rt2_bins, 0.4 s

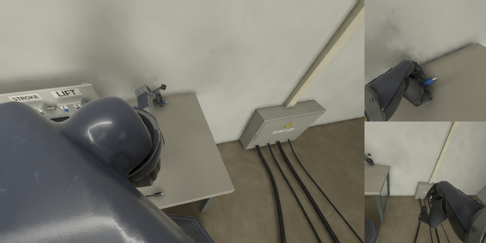R 382 -473 1271, 1 44 -90, 82 51 26, 10, tips 17 29 106, 18 64 108, 6 44 74, -10 40 66, -21 39 59. L 440 695 857, 31 -18 -93, -49 -87 0, 12, tips 18 -28 106, 18 -67 108, 7 -44 74, -10 -40 66, -21 -40 59. Base. Head 50 50. Camera 83 59 1514, 41 49 -77, 77 -64 0

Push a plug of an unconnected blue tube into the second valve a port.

0 128 128 128 128 128 128 230 128 128 128 128 128 128 128 128 128 128 128 128 128 128 128 131 126 118 128 128 128 223 128 128 128 128 128 128 128 128 128 128 128 128 128 128 128 128 128 128 128 128
